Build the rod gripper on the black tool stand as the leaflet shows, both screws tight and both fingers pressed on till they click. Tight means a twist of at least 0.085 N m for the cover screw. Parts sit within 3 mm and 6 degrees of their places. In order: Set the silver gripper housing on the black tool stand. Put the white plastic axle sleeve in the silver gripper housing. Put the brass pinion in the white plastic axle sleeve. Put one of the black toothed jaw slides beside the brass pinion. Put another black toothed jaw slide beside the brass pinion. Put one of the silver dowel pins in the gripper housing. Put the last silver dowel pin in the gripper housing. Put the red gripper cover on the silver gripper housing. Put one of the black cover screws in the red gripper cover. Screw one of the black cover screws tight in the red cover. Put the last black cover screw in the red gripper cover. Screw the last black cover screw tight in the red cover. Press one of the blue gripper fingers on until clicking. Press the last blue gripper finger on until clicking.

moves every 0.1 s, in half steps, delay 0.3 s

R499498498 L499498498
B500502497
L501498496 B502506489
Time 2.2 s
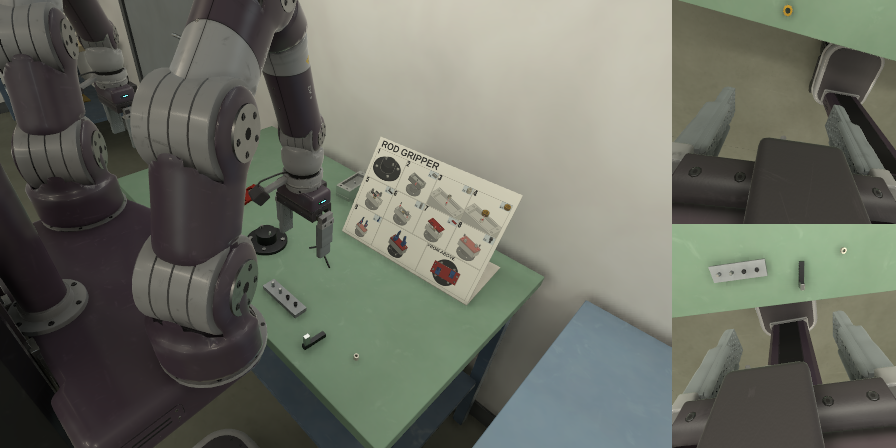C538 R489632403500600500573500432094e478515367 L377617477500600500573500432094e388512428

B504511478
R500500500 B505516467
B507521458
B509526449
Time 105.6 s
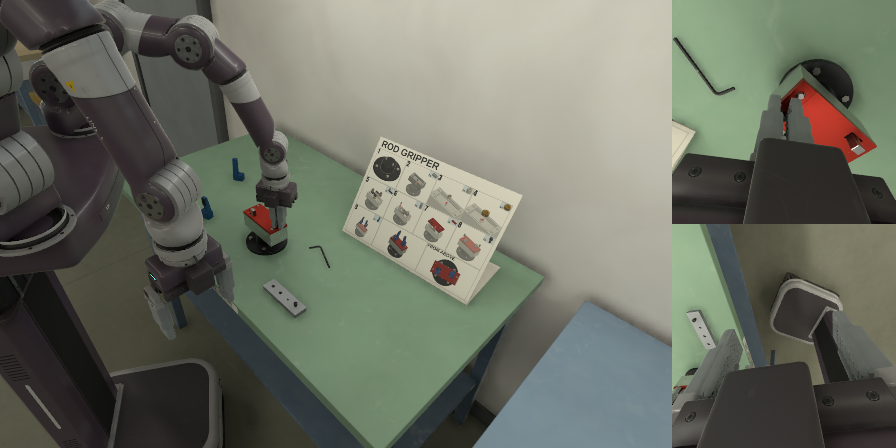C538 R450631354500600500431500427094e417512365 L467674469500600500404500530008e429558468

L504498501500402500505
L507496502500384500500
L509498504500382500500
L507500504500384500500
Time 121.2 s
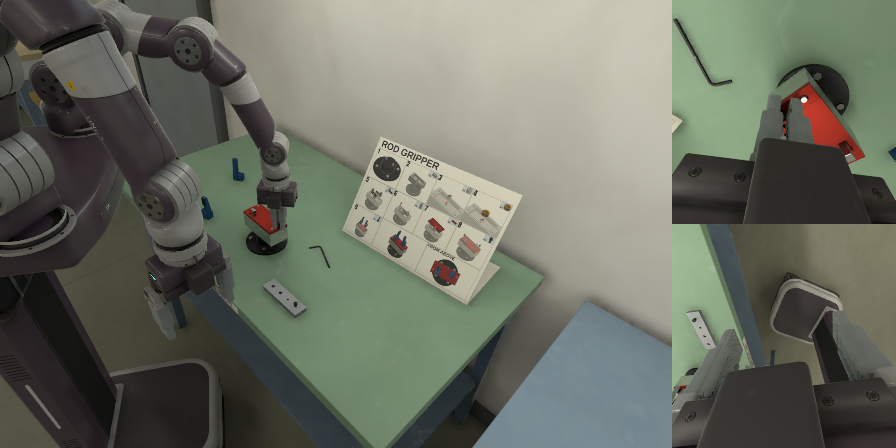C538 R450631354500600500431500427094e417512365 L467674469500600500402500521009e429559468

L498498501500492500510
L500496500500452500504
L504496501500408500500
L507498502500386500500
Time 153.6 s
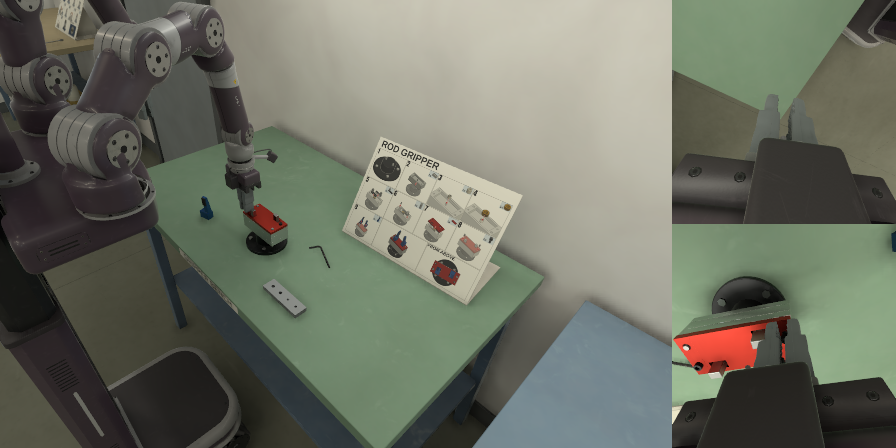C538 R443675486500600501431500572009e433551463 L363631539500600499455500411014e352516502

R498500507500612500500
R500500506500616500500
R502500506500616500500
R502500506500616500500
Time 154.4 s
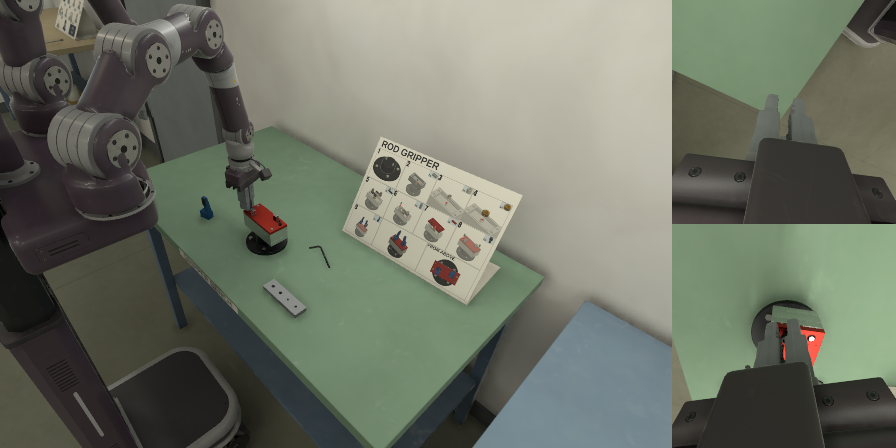C538 R442675488500600500556500583009e432552464 L363631539500600499455500411014e352516502

R508500500501616498500
R508500500499600498510
R504500499500520500504
R495500497502430499500
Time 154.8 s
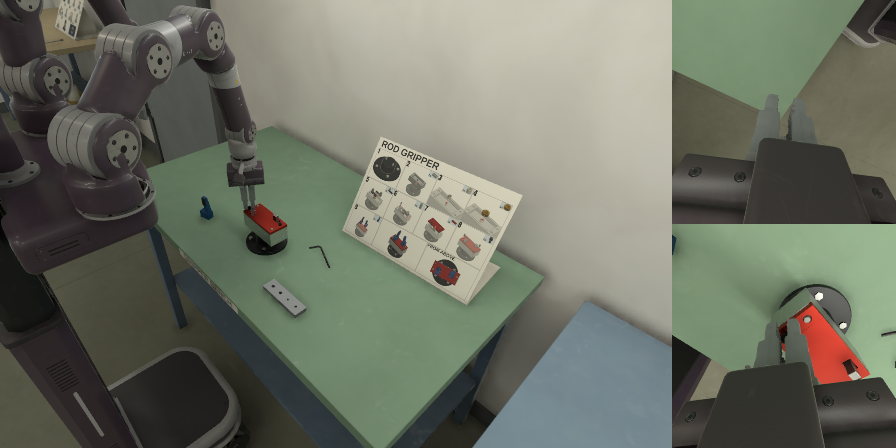C538 R444675489500600499600500510009e433553464 L363631539500600499455500411014e352516502

R491498496502390499500
R492498494500384500500
R494498493500382500500
R494498493501382502500
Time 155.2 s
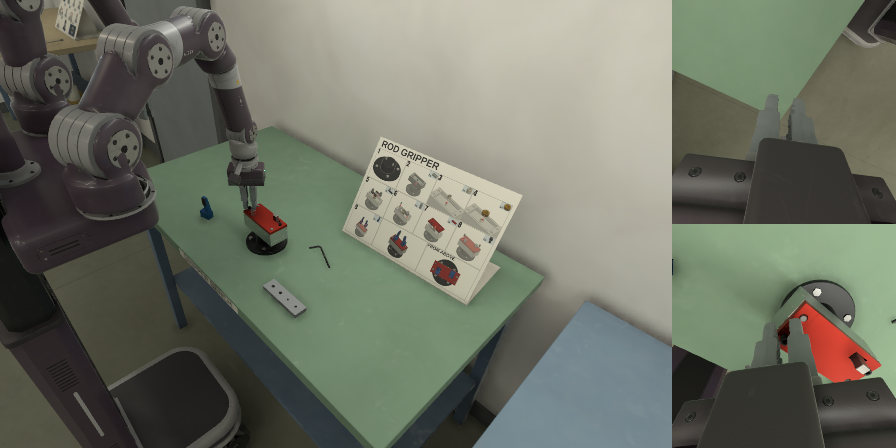C538 R444675489500600500599500515013e433553464 L363631539500600499455500411014e352516502

R495498491501384502500
R497498488500384500500
R497500488502384499500
R499500490502384501500
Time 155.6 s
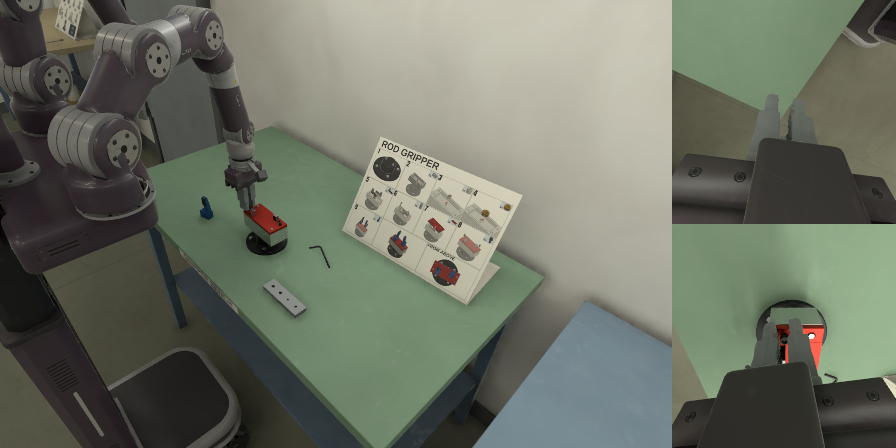C538 R442675488500600500550500587013e432553464 L363631539500600499455500411014e352516502

R504498491500384500500
R504498491500400500500
R499498496500482500500
R497498503500568500487
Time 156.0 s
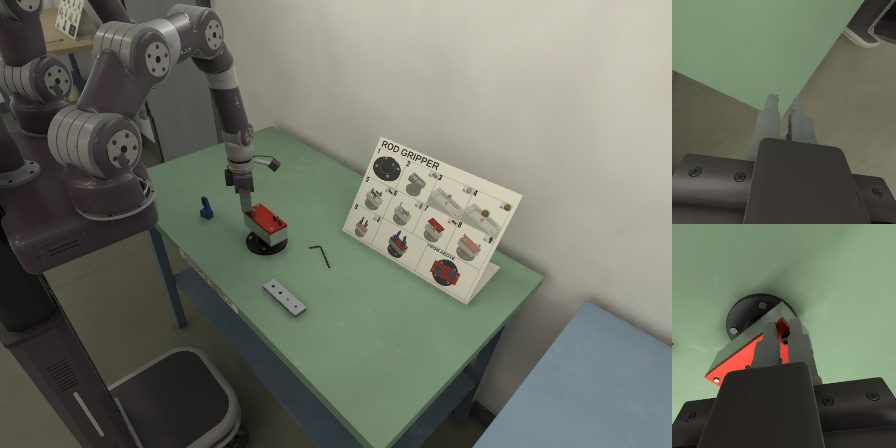C538 R442675486500600500466500594013e433552464 L363631539500600499455500411014e352516502

R497498505500610500500
R499498504500616500500
R502498506499616498500
R503498505499616498500
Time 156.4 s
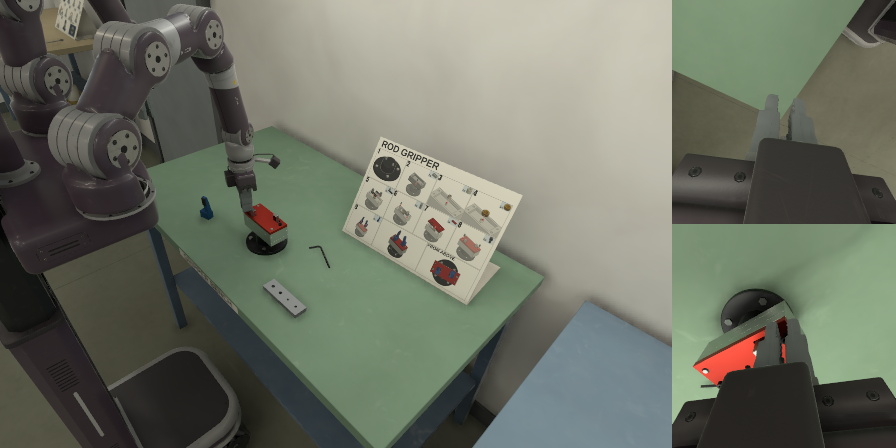C538 R442675487500600500471500596009e432552464 L363631539500600499455500411014e352516502

R503498505500616500500
R505498505502616499500
R507498502501616498500
R509498502499616498500
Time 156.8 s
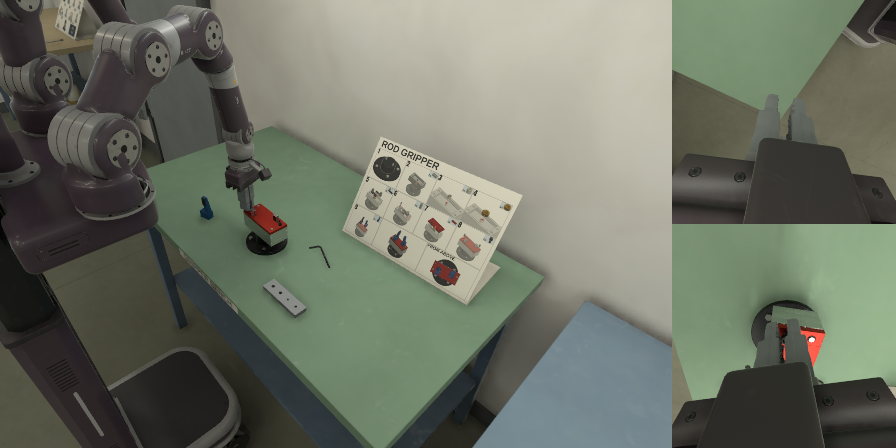C538 R442675488500600500556500583009e432553464 L363631539500600499455500411014e352516502

R508498500500616500500
R508498498501608498500
R506498498499568498500
hold
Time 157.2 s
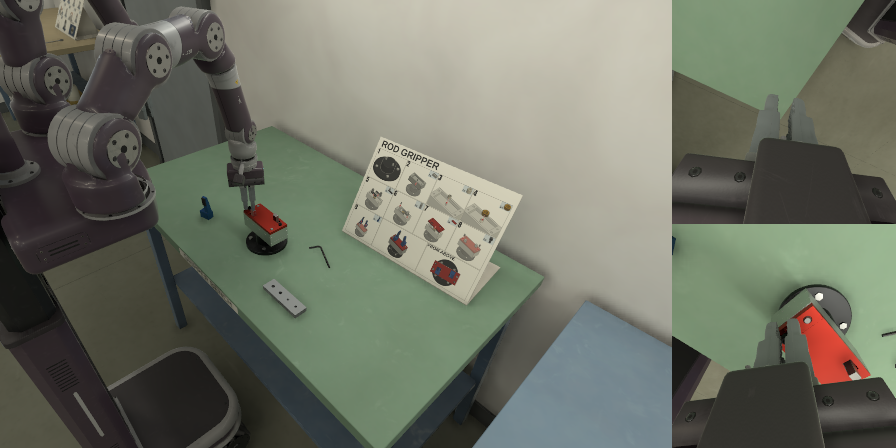C538 R444675489500600499600500510009e433553464 L363631539500600499455500411014e352516502

hold
R502498499502500499500
hold
hold
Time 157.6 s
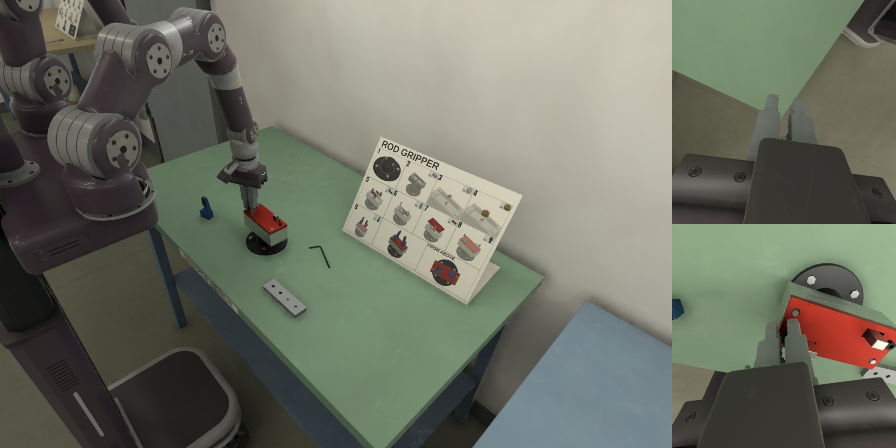C538 R445675489500600499595500469009e434554464 L363631539500600499455500411014e352516502

R498498499502448499510
R494496500502400499504
R493496498500382500500
R492498494500382500500
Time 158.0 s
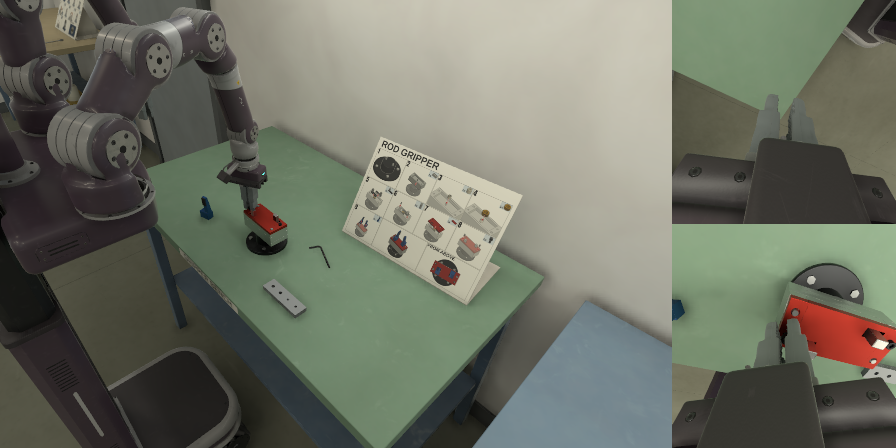C538 R445675489500600499596500472009e434554464 L363631539500600499455500411014e352516502

R492500494500384500500
R494498491501384502500
R495498489501384502500e503494505 Le499500498
R497498488502384499500
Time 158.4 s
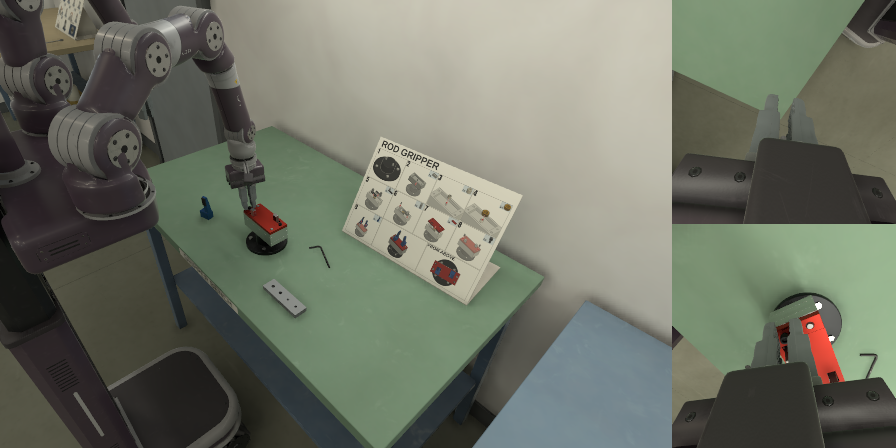C538 R443675489501600500583500556013e432553464 L363631539500600499455500411014e352516502

R497500490502384499500
R499500490500382500500
R503498489500384500500
R504498491501400502500
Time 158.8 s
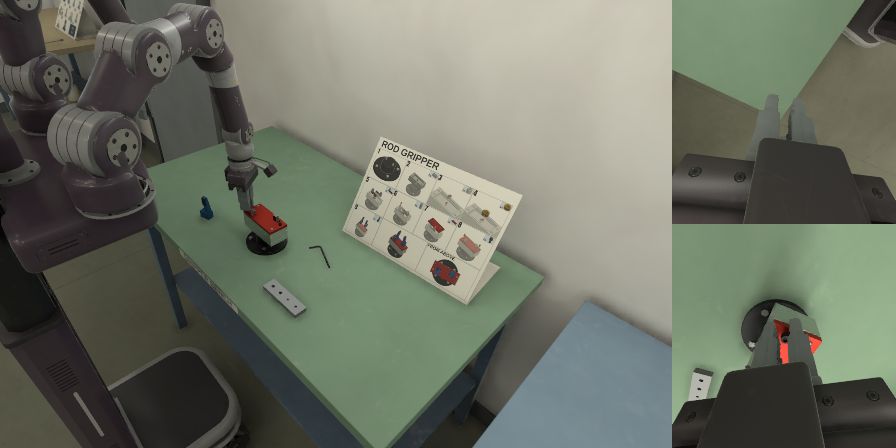C538 R442675487500600500509500600013e432552464 L363631539500600499455500411014e352516502

R501498498500482500500
R497498503500570500487
R495500505500608500500
R497500505500616500500
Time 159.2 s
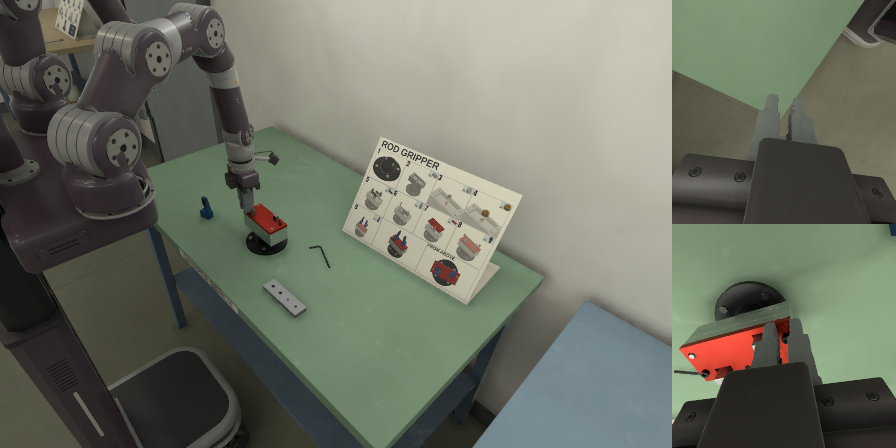C538 R443675486500600500440500580013e433552464 L363631539500600499455500411014e352516502

R500500506500618500500
R502500506500618500500
R503500505499618498500
R505500505499616498500
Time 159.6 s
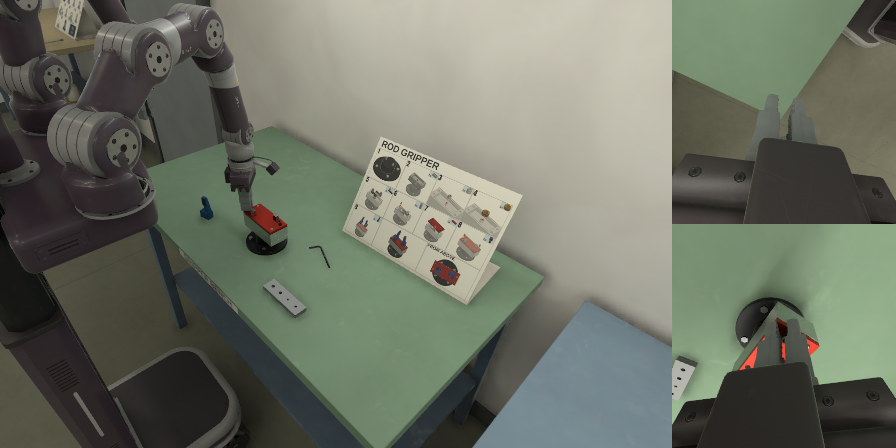C538 R442675487500600500514500599009e433552464 L363631539500600499455500411014e352516502

R507500504502616499500
R507498502502616499500
R508498500499616498500
R508500500499600498500
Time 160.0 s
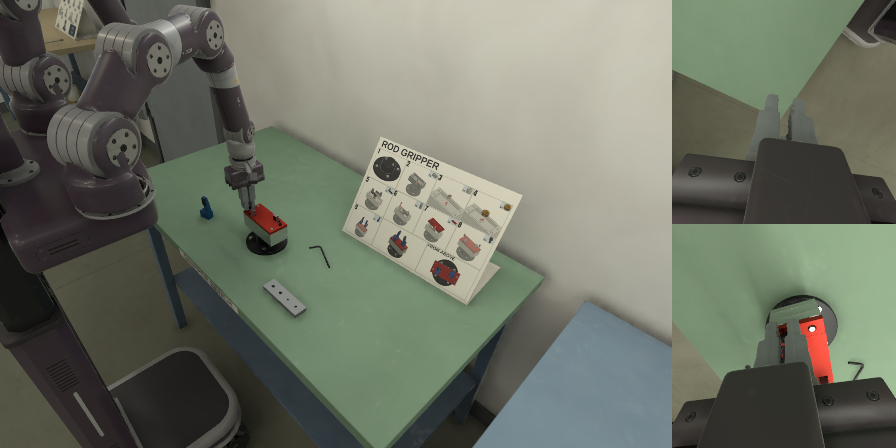C538 R443675489500600499586500551009e433553465 L363631539500600499455500411014e352516502

R502498499502520499500
R498498499502430499510
R494498500502390499504
R493500496500382500500
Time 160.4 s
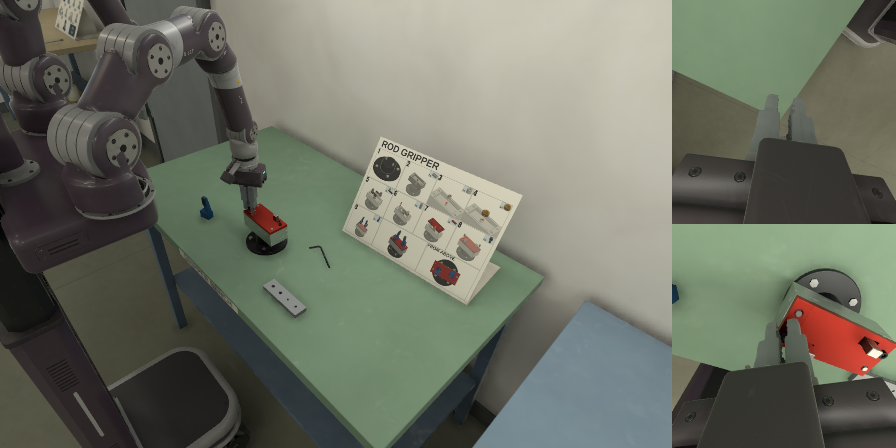C538 R444675489500600499598500480009e434553464 L363631539500600499455500411014e352516502

R492498492500384500500
R494498491501384502500
R495498491501384502500
R497500488500384500500
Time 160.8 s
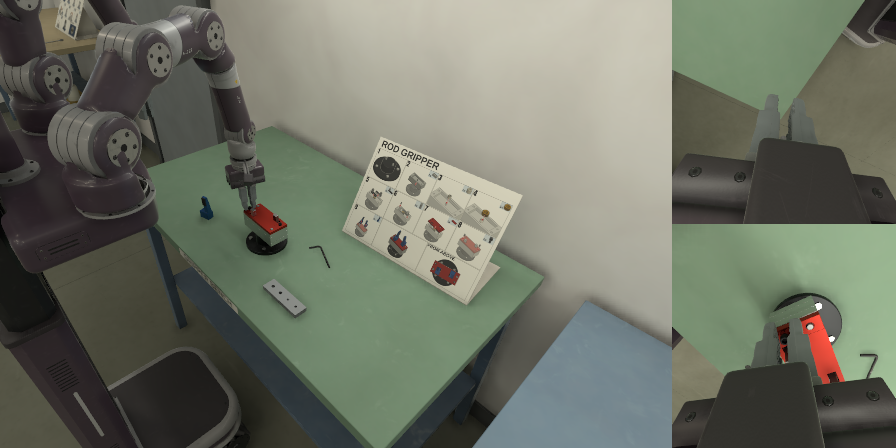C538 R443675489501600500583500557013e433553465 L363631539500600499455500411014e352516502

R497498490502384499500
R499498490501384502500
R503498489500384500500
R504500491502400499500
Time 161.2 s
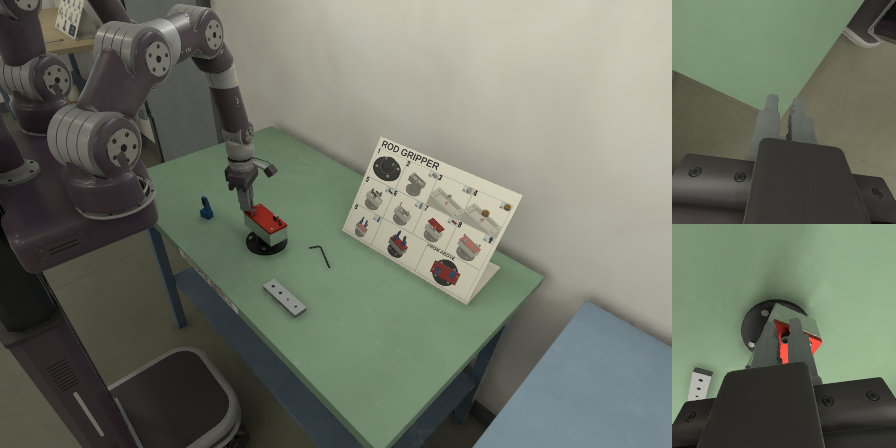C538 R442675487500600500509500600013e432552464 L363631539500600499455500411014e352516502

R499498498502482499500
R497498503500570500487
R497498505500608500500
R499500504500616500500
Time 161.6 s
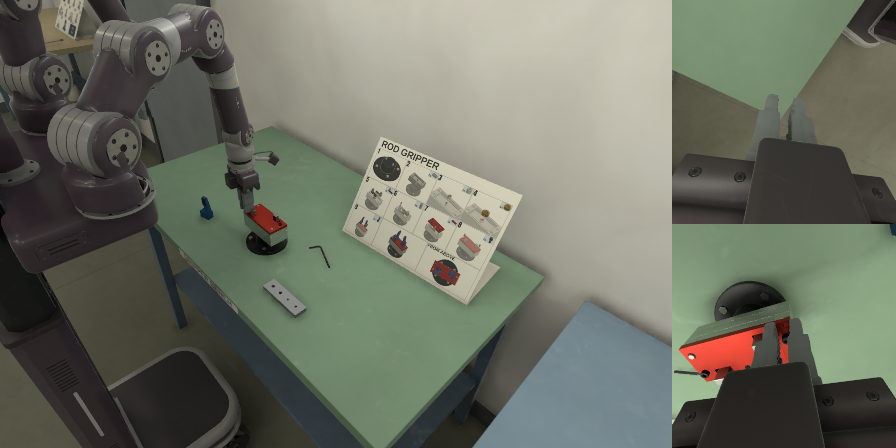C538 R443675486500600500440500580013e433552464 L363631539500600499455500411014e352516502

R502500506500618500500
R503500505500618500500
R503498505500616500500
R505498505500616500500
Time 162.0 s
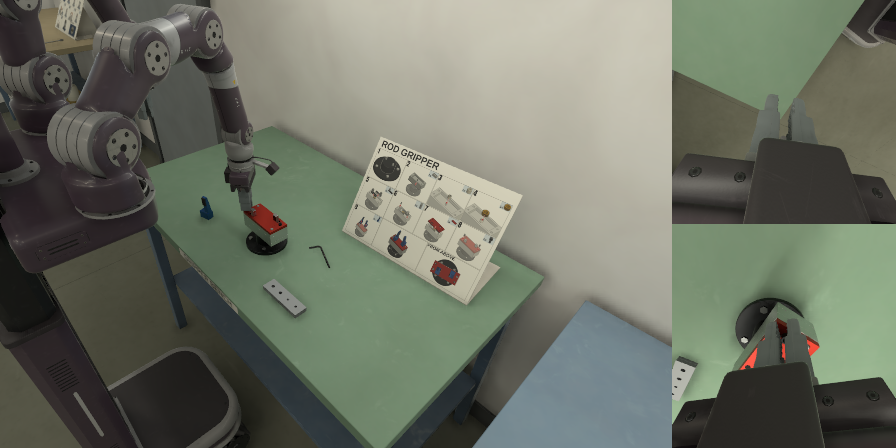C538 R442675487500600500515500599009e432552464 L363631539500600499455500411014e352516502

R507498502499616498500
R509498502499616498500
R508498500500616500500
R508498498501608498500
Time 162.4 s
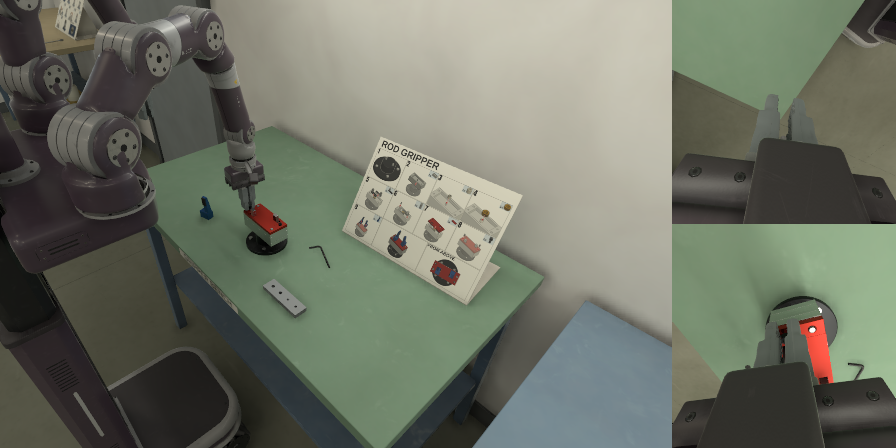C538 R443675489500600500586500551009e433553464 L363631539500600499455500411014e352516502

R506498498501568498500
R504498499500524500500
hold
hold
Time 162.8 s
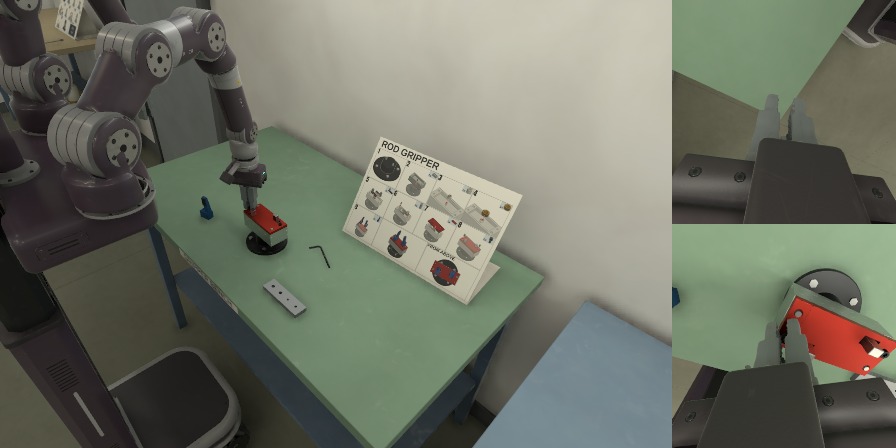C538 R445675489500600500596500473009e433553464 L363631539500600499455500411014e352516502

R498498499502450499510
R496498499502400499504
R493500496500382500500
R491498496500384500500
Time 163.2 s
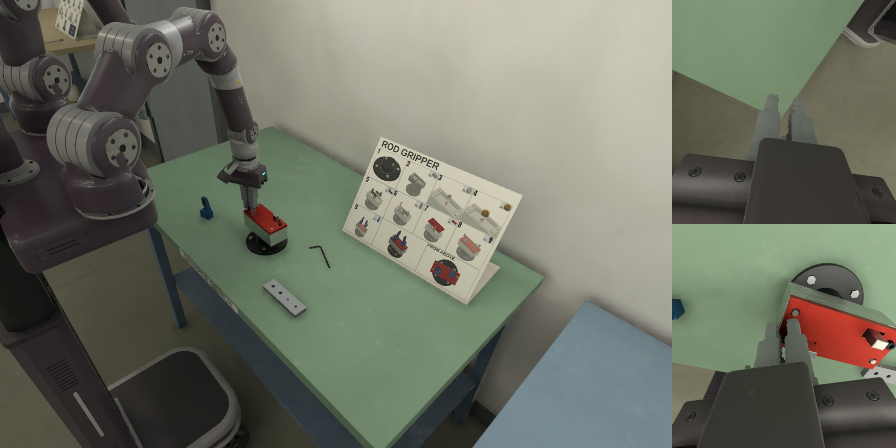C538 R445675489500600499595500468009e434554464 L363631539500600499455500411014e352516502

R492498494502384499500
R494498491500382500500
R495498489500384500500
R497498488501384502500
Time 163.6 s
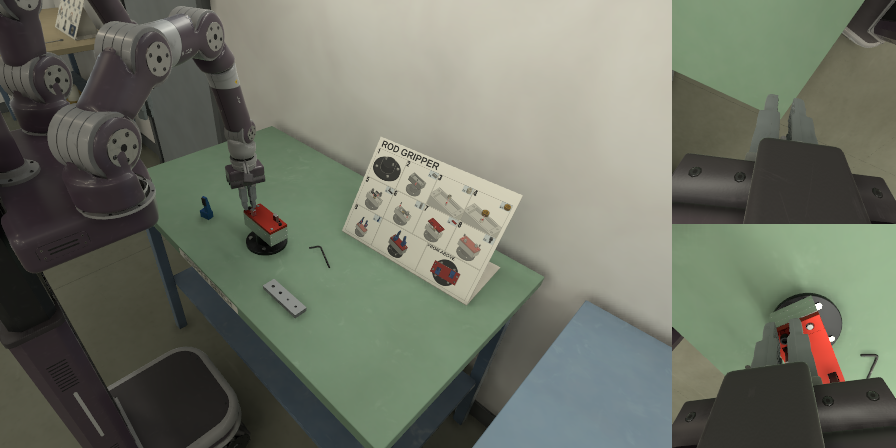C538 R443675489500600500583500556013e433553464 L363631539500600499455500411014e352516502

R499500490501384502500
R499500490500384500500
R501498489502384499500
R502498491501400502500
